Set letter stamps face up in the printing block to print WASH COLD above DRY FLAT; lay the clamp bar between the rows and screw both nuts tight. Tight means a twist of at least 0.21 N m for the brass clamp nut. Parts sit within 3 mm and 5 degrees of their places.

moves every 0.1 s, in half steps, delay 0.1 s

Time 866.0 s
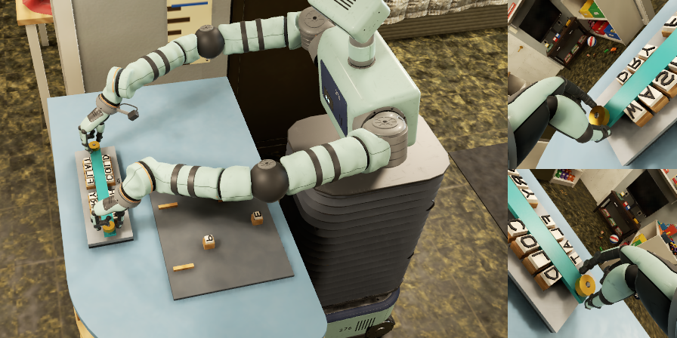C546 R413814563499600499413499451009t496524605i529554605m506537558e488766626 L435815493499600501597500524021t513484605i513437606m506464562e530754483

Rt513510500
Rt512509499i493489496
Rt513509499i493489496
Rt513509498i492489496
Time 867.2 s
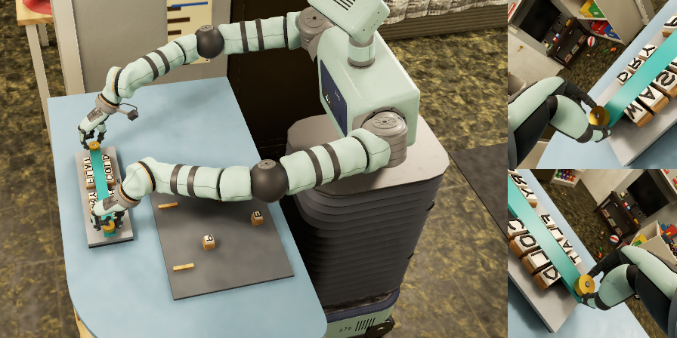C546 R413814563499600499413499450011t505523604i513557606m506537558e488766626 L435815493499600501597500524021t513484605i513437606m506464562e530753483

Rt507493501i499505500
Rt506494501
hold
hold
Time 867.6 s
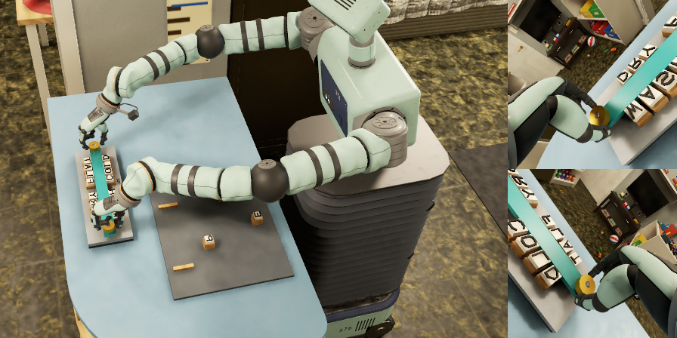C546 R413814563499600499413499451020t512517604i512561606m506537558e488766626 L435814493499600501597501524021t513484605i513437606m506464562e530753483

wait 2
Rm500499503
Rm500499504
Rt500501500
Rt500498500i500503500
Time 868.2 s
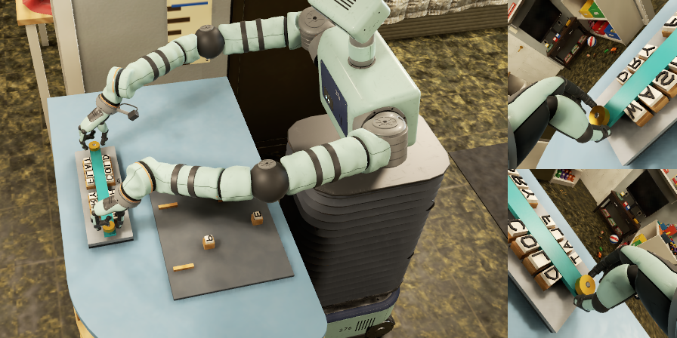C546 R413814562499600499413499451021t512516604i512562606m506536561e488766626 L435814493499600501597500524021t513484605i513437606m506464562e530754483

hold
R504498501
R504498499
hold
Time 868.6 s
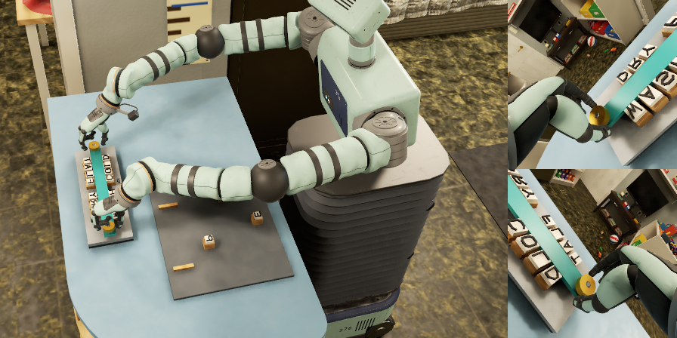C546 R413815562499600499413499451024t512514604i512565606m506536562e488766626 L435814493499600501597500524021t513484605i513437606m506464562e530754483

hold
R504498501
hold
hold
R505498503
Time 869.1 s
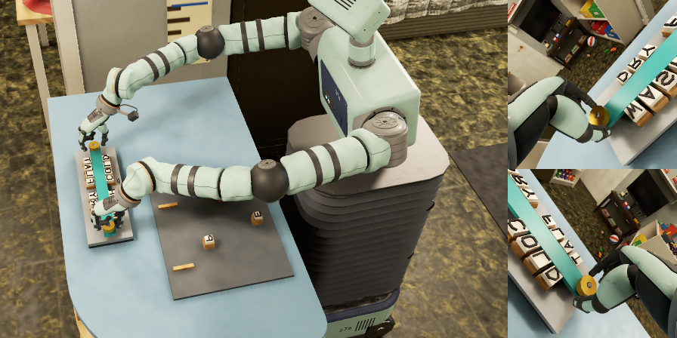C546 R413815562499600499413499451024t512514604i512565606m506536562e489767625 L435814493499600501597500524021t513484605i513437606m506464562e530754483

hold
R503498501
R503498501
R504498501
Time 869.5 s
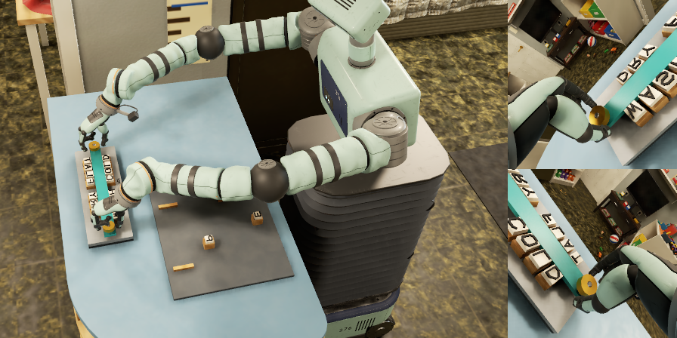C546 R413815562499600499413499451024t512514604i512565606m506536562e489767625 L435814493499600501597500524021t513484605i513437606m506464562e530754483

R504498501
hold
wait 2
R504494501
R504492501
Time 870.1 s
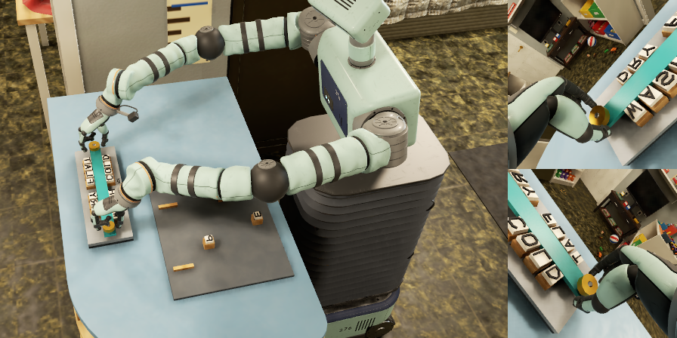C546 R413816562499600499413499451024t512514604i512565606m506536562e489767625 L435814493499600501597500524021t513484605i513437606m506464562e530754483

R504492501
R503492503
R503492503
hold
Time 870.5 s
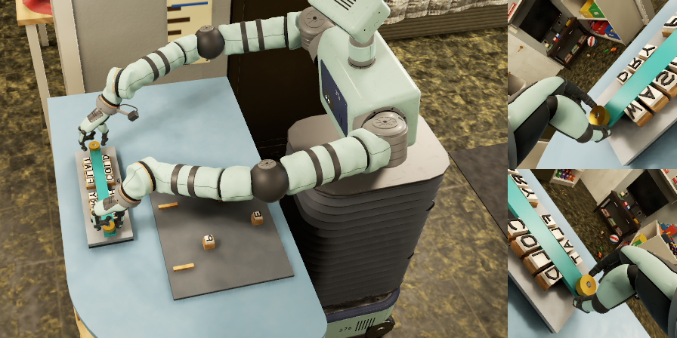C546 R413815563499600499413499451024t512514604i512565606m506536562e489767626 L435814493499600501597500524021t513484605i513437606m506464562e530754483

hold
R504496501
hold
Rt500504500i500496500
Rt500506500i500494500
Ri500494500
Rt500505500i500493500
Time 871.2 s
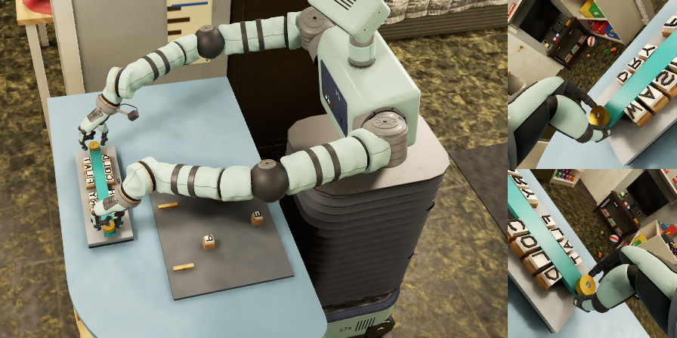C546 R413814562499600499413499451022t512515604i512563606m506536562e488766626 L435814493499600501597500524021t513484605i513437606m506464562e530754483

Rt500504500i500493500
Rt501502499i501496499
Rt501507498i502491497m500500499
Rt501512497i502487496m500500497
Rt501513497i502486496
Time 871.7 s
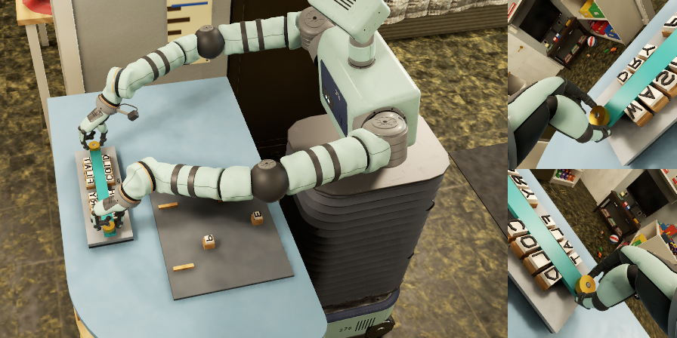C546 R413815562499600499413499451015t513520604i513558605m506536562e489766626 L435815493499600501597500524021t513484605i513437606m506464562e530754483

Rt501513497i502486496m500500497
Rm500500497
hold
Rm500500497
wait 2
Rm500500498
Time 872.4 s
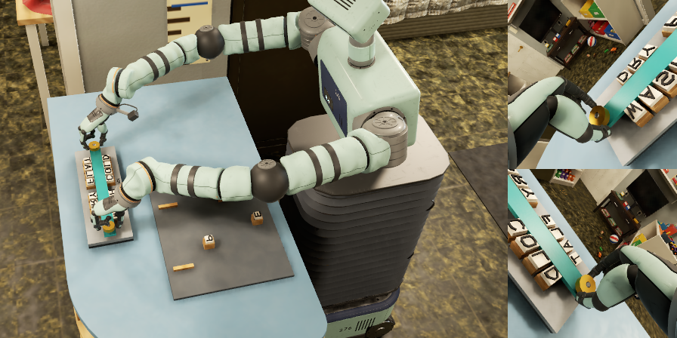C546 R413815562499600499413499451014t513520604i513557605m506536556e488766626 L435814493499600501597500524021t513484605i513437606m506464562e530753483

hold
hold
Rm500501498
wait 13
R504496501500506500500
R504496501500518500500
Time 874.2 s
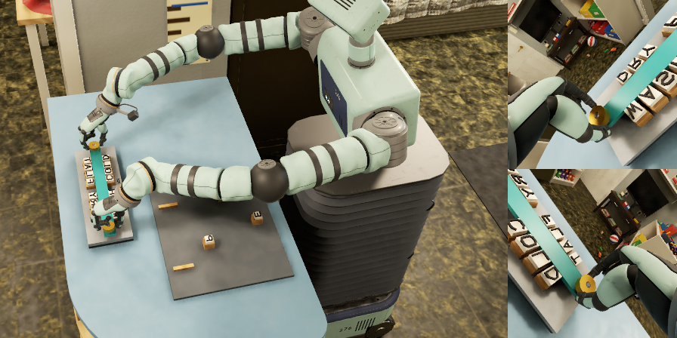C546 R413815562499600499413499451014t513520604i513557605m506537553e488766626 L435815493499600501597500524021t513484605i513437606m506464562e530753483

R504496501500528500500
R504496501500530500500
R504496501500530500500
R505496503500530500500t505513497
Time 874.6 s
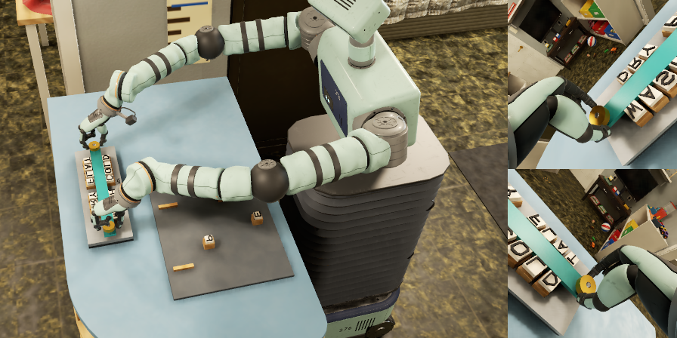C546 R413815562499600499405499467014t510520604i514557605m506537553e488766624 L435814493499600501597500524021t513484605i513437606m506464562e530754483

R505494503500530500500
R503496503500530500500
R503496501500530500500t507513497
R504496501501524502500
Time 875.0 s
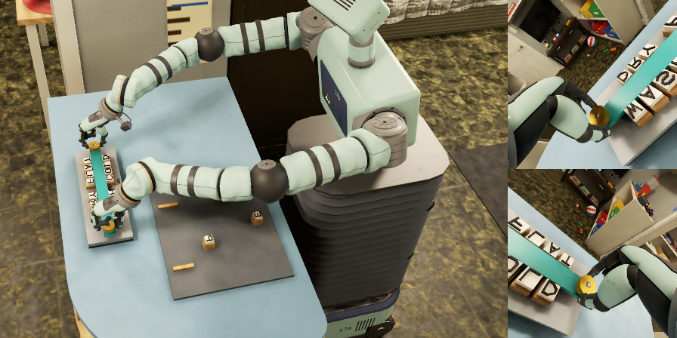C546 R413815563500600498401499490014t509521604i514557605m506537553e489765621 L435815493499600501597500524021t513484605i513437606m506464562e530754483

R504496501501512502500
Rt509513497
hold
hold
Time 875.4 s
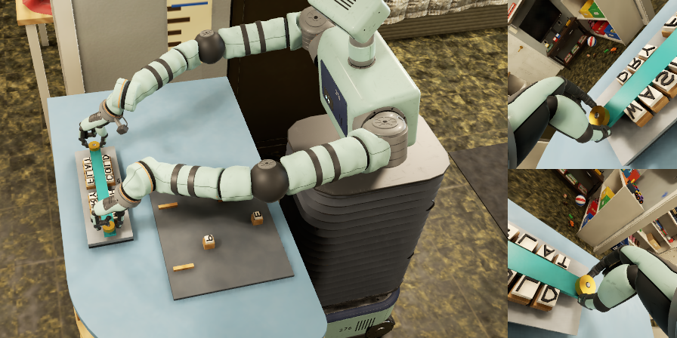C546 R413815563499600499400499501014t509520604i514557605m506537553e489765618 L435814493499600501597500524021t513484605i513437606m506464562e530754483

R504496501t505507499i500493499
Rt499500500i501500500
Rt499499500i500501500
Rt500498500i500502500
Rt501498500i500502500
Rt501497500i500502500
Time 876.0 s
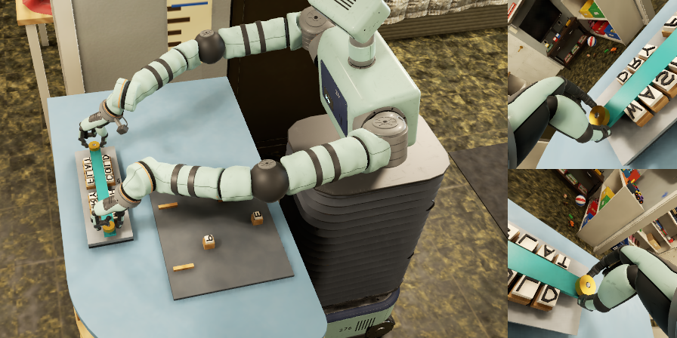C546 R413815563499600499400499501017t508518604i514559605m506537553e489765618 L435815493499600501597500524021t513484605i513437606m506464562e530754483

Rt500497500i500503500
Rt501497500m500499503
Rt502498500i499502500m500499506
Rt503499500m500499507
Ri499501500
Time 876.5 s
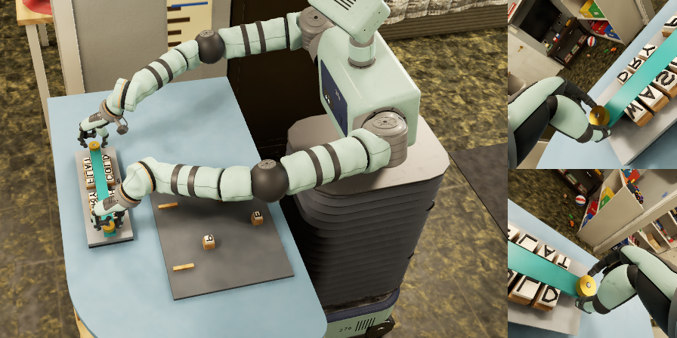C546 R413815563499600499400499501022t510515604i514562605m506536557e489765618 L435814493499600501597500524021t513484605i513437606m506464562e530754483

Rt502500501m499500504
hold
Rt501500500
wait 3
Rm500500501
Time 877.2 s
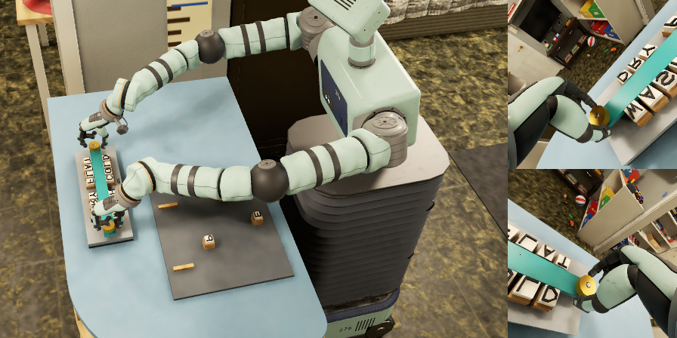C546 R413815563499600499400499501022t512515604i513563605m505536562e489765618 L435814493499600501597500524021t513484605i513437606m506464562e530754483

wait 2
R504496501500486500500
R504496501500462500500
R505498503500444500500
R504496505500440500500
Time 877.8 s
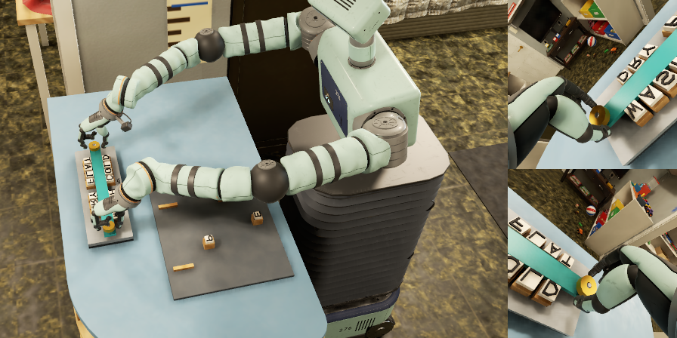C546 R413815562499600499402499481022t512515604i513563605m505536562e489766621 L435814493499600501597500524021t513484605i513437606m506464562e530754483

R503496503500440500500
R503496501500440500500
R503496501498454501500
R504496501499478503500
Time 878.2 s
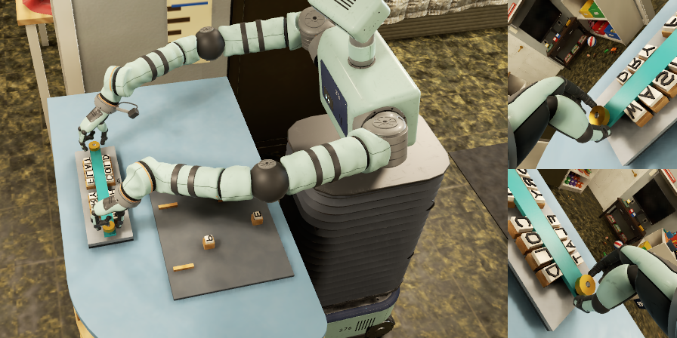C546 R413815563500600499420499441022t512515604i513563605m505536562e489767625 L435814493499600501597500524021t513484605i513437606m506464562e530754483

hold
R504496501500500500500
hold
hold
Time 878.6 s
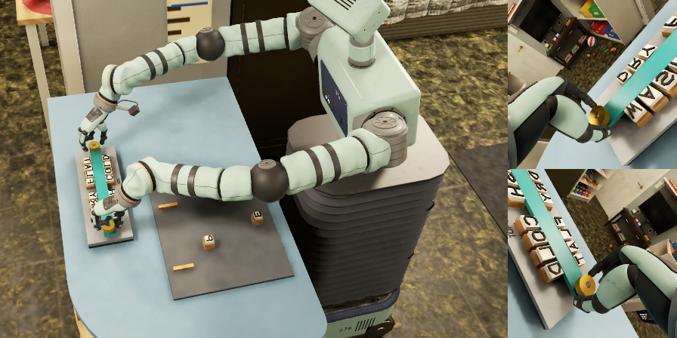C546 R413815562499600498423498436022t512515604i513563605m505536562e489768625 L435814493499600501597500524021t513484605i513437606m506464562e530754483

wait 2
Rt501505500i500495500
hold
Ri500495500
Rt500504500i500495500
Rt500499500i500495500
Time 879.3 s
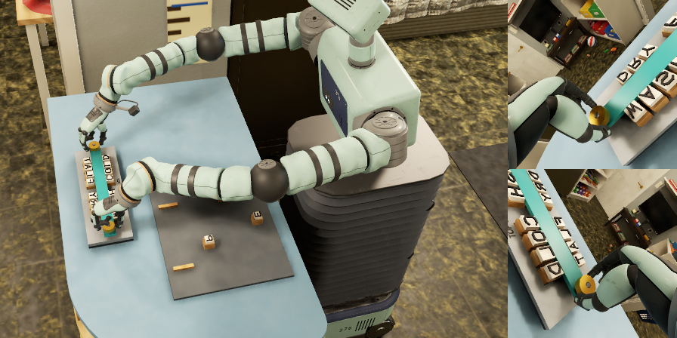C546 R413815562499600498423498436017t513518604i513559606m505536562e489768625 L435814493499600501597500524021t513484605i513437606m506464562e530754483

Rt500501500i500497499
Rt500506499i500493498m500501499
Rt501512497i501488496m500500497
Rt501514497i502487496
Rt501514497i502486496m500500497
Rm500500497
hold
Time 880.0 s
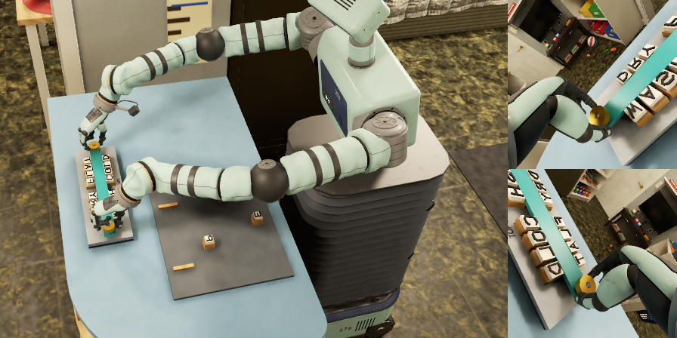C546 R413815562499600498423498436014t513519604i513557605m505536559e489768625 L435814493499600501597500524021t513484605i513437606m506464562e530754483

Rm500500497
hold
hold
Rm500500498
hold
hold
Rm500501498
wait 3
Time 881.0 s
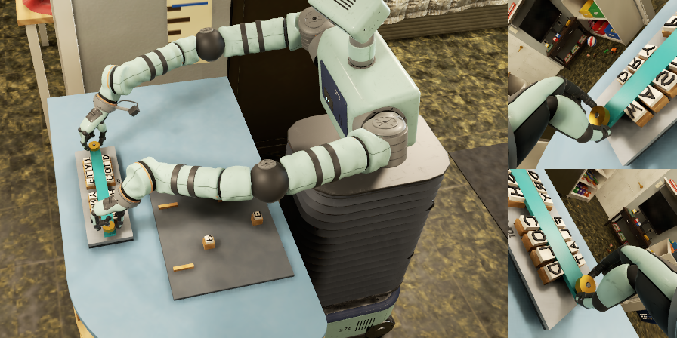C546 R413815562499600498423498436015t512519604i513557605m505537553e489768625 L435814493499600501597500524021t513484605i513437606m506464562e530754483

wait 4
R505496503500514500500
R505496503500538500500
R505496503500554500500
R504496501500560500500
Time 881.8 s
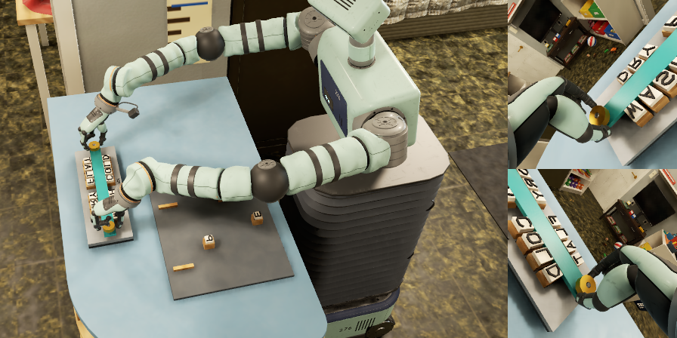C546 R413815562499600499418499443015t512520604i513557605m505538553e489767625 L435815493499600501597500524021t513484605i513437606m506464562e530754483

R503496501500562500500t505512497
R503496501500562500500
R504494501498546501500t509513497
R506494498500522500500
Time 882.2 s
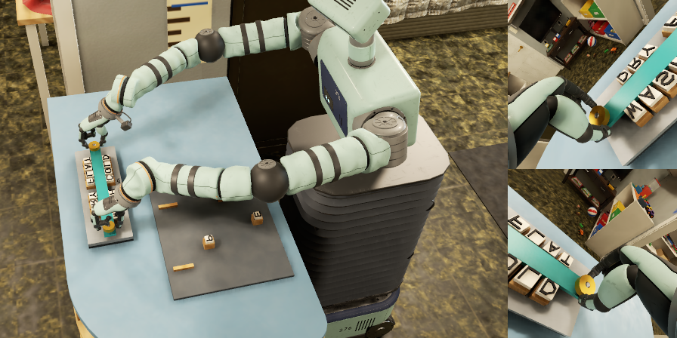C546 R412815563499600499400499491014t507520604i513556605m505538553e489766620 L435814493499600501597500524021t513484605i513437606m506464562e530754483

hold
hold
R504496501t508510499i500491498
Rt503503500i500497500
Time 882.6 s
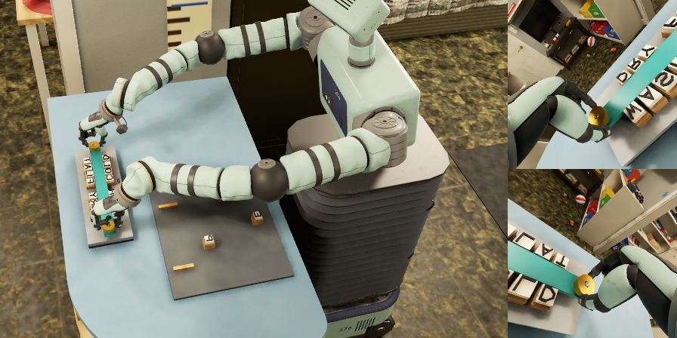C546 R412815563499600499400499501014t507520604i513556605m505538553e489766618 L435814493499600501597500524021t513484605i513437606m506464562e529754484

Rt500499500i500501500
Rt499499500i501502500
Rt500498500i501502500
Rt500498500i500502500
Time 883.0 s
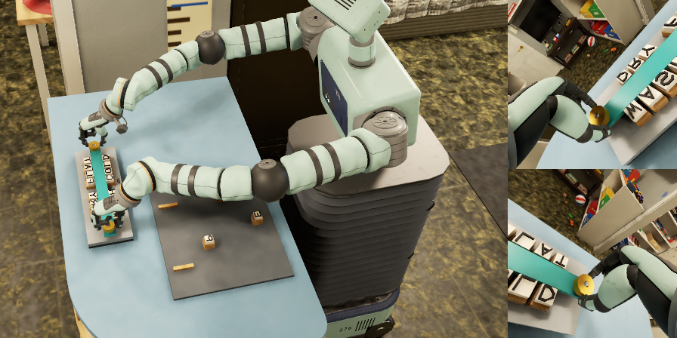C546 R412815563499600499400499501016t507519604i513557605m505537553e489766618 L435814493499600501597500524021t513484605i513437606m506464562e530754483

Rt500496500i500503500
hold
Rt502498500i500503500m500500502
Rt504499500i500503500m500500505
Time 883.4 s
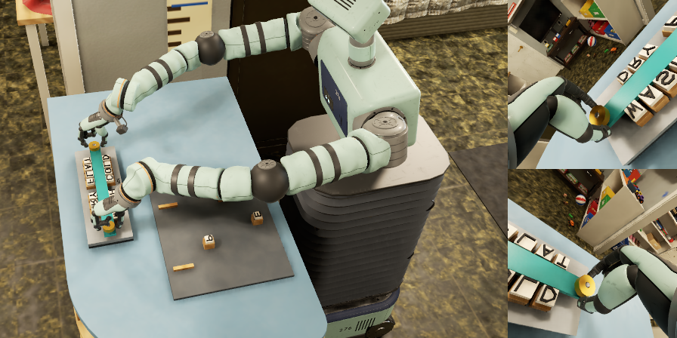C546 R412815563499600499400499501021t507516604i513560605m505537553e489766618 L435814493499600501597500524021t513484605i513437606m506464562e530754483

Rt505500500m500498506
Rm500499506
Rm500500505
hold
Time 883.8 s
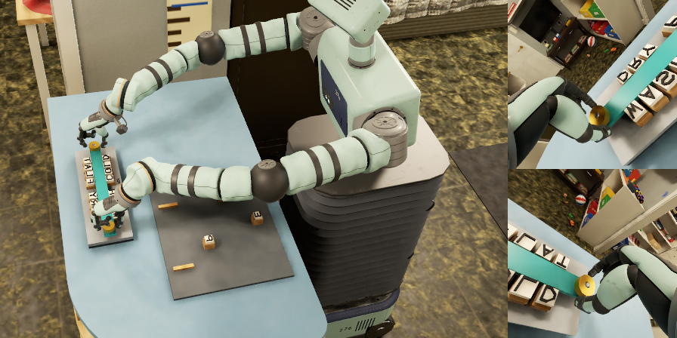C546 R412815563499600499400499501022t511515604i513563605m505536559e489766618 L435814493499600501597500524021t513484605i513437606m506464562e530754483

Rt501500500
Rm500500501
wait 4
R504496501500486500500
R507496502500462500500
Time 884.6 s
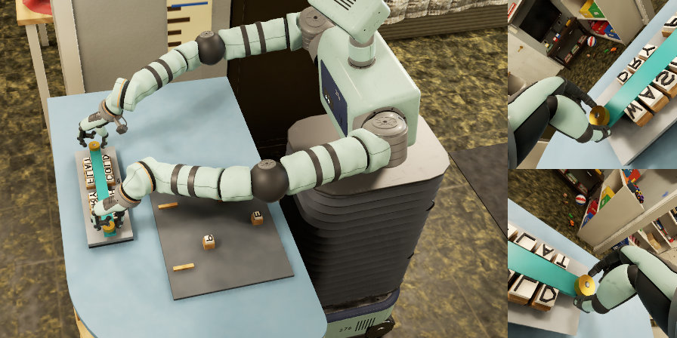C546 R412815563499600499400499501022t512515604i513563605m505537562e489766618 L435814493499600501597500524021t513484605i513437606m506464562e530754483

R508496504500444500500
R508496504500454500500i499500500
R505496503499478503500
R505496503
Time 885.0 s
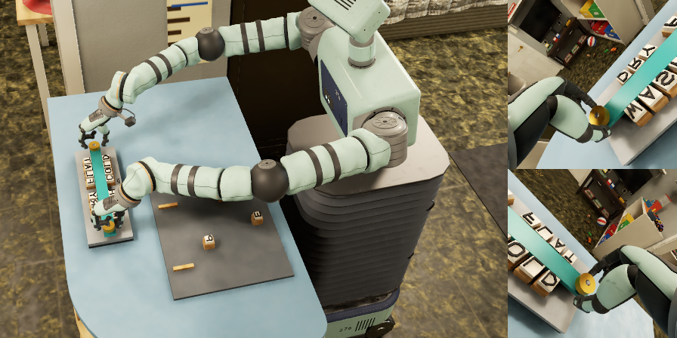C546 R413815563499600499404499471022t512515604i513563605m505537562e489767625 L435814493499600501597500524021t513484605i513437606m506464562e530754483

hold
R506496500
hold
hold
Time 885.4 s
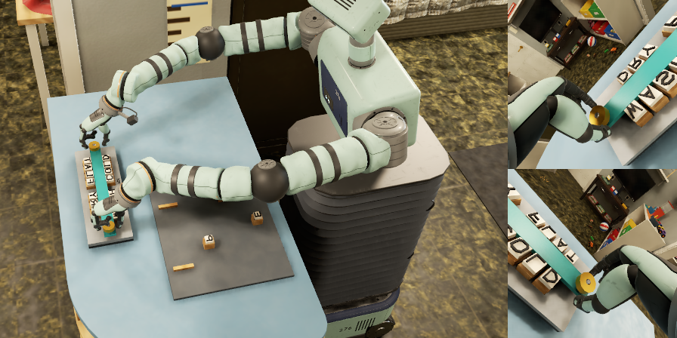C546 R414815563499600499406498466022t512515604i512563605m505537562e489768626 L435814493499600501597500524021t513484605i513437606m506464562e530754483

hold
Rt500504500i500495500
hold
Rt500504500i500498500
Rt500503501i500501500
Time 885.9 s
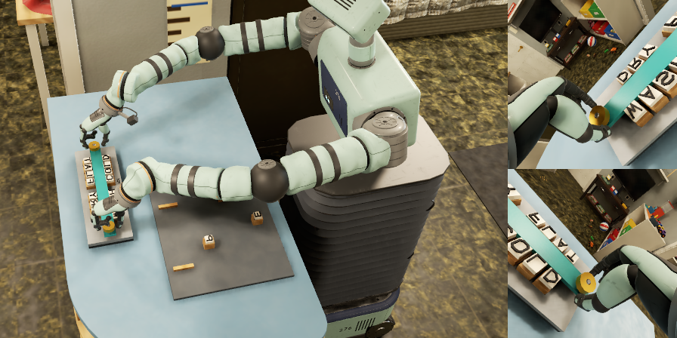C546 R414815563499600498406498466019t512518604i512562606m505537562e489768626 L435815493499600501597500524021t513484605i513437606m506464562e530754483

Rt500503501i500501500
Rt500503501
Rt500505500
Rt500506500
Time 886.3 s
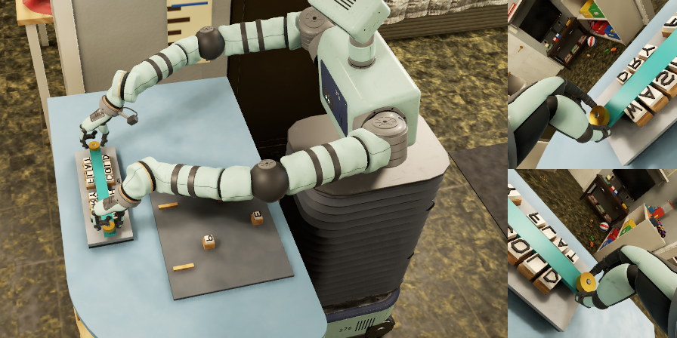C546 R414815563499600498406498466016t513521605i512563606m505537562e489768626 L435814493499600501597500524021t513484605i513437606m506464562e530754483

Rt500506500
Rt500503499i500496499
Rt501507498i501491499m500500499
Rt501511496i501487497m500500497
Rt501512496i502487497
Rt501513496i502486497m500500497
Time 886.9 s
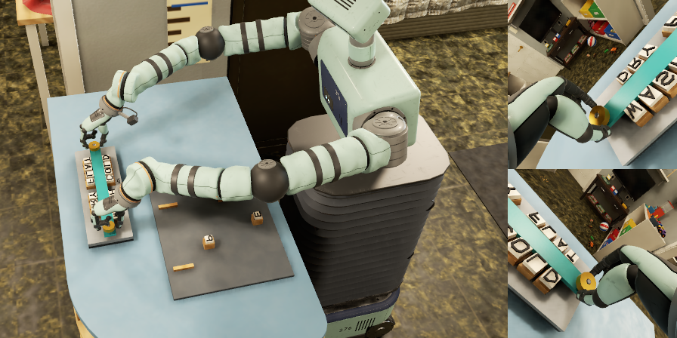C546 R414815563499600499406498466012t512524605i512561605m505537560e489768626 L435815493499600501597500524021t513484605i513437606m506464562e530754484

Rm500500497
Rt501514496
Rm500500497
Ri502486497
Rm500500498
Rm500500498
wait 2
Ri501486497m500501499
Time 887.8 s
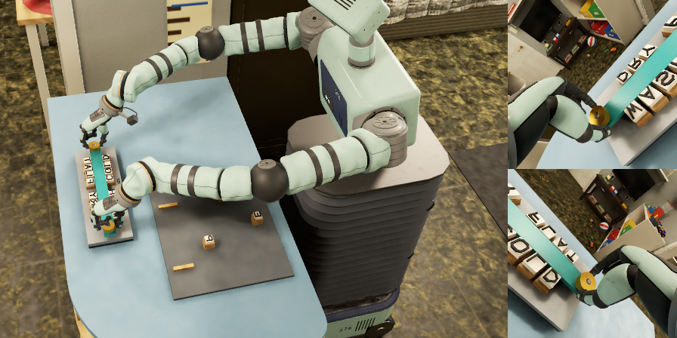C546 R414815563499600498406498466012t512524604i513561605m505537554e489768626 L435814493499600501597500524021t513484605i513437606m506464562e530754483

hold
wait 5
R504496501499514498500
R504496501499538498500
R504496501500554500500
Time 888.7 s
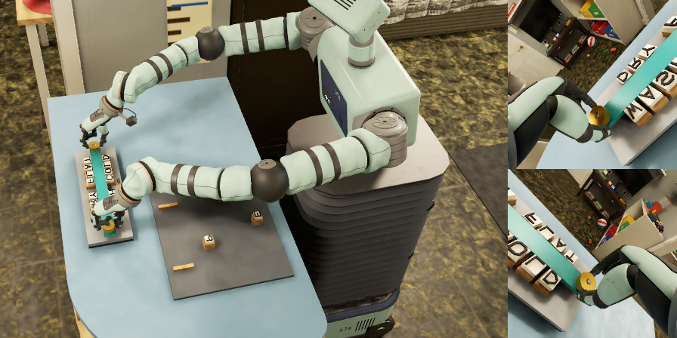C546 R414815563499600498403499475012t511524604i513561605m505538553e489768625 L435814493499600501597500524021t513484605i513437606m506464562e530754483

R503496501503546501500
R504494501502522499500t505514496m500500499
R505494503500506500500
hold
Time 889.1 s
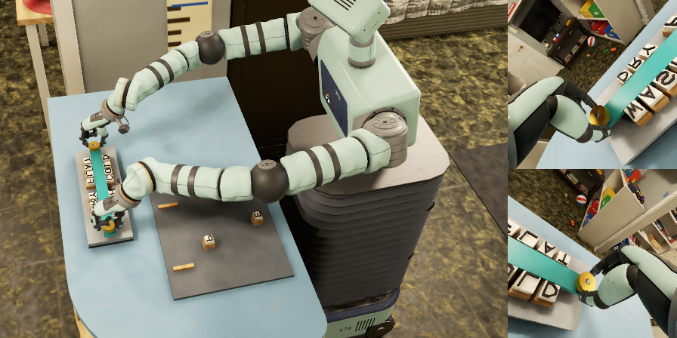C546 R413815563499600499400499500012t509524604i513560605m505538553e489767620 L435815493499600501597500524021t513484605i513437606m506464562e530754483

hold
R504496501t503507499i501493499
Rt499500500i501500500
Rt499499500i501501500
Rt499498500i500502500
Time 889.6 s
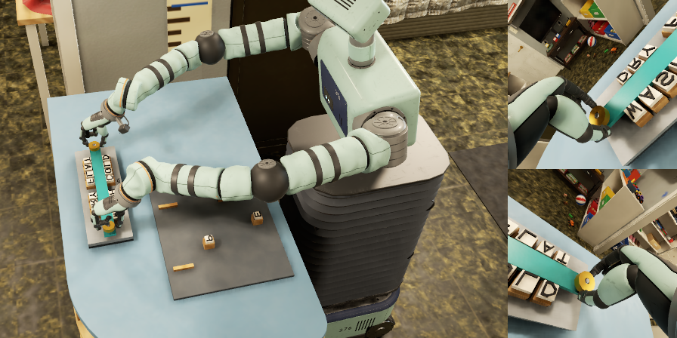C546 R413815564499600499400499500012t510524604i513560605m505538552e489767620 L435814493499600501597500524021t513484605i513437606m506464562e530753483

Rt500498500i500502500
Rt500497500i500503500
Rt500496500i500504500
Rt501494500i500502500m500499503
Rt502495500i499500500m500500505
